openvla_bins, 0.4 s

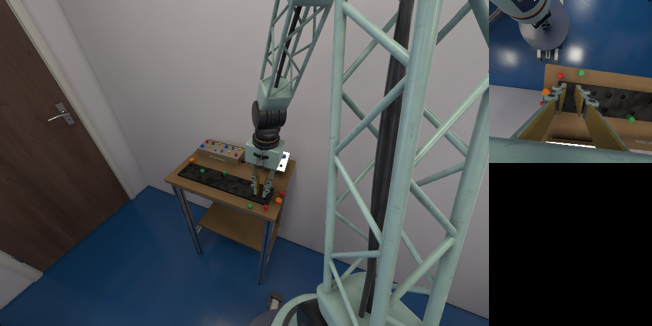R 69 113 745, -1 77 64, -91 -26 31, 24. Base. Head -21 39. Camera 1523, 0 -78 -63

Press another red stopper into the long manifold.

142 156 113 128 128 128 35 128 128 128 128 128
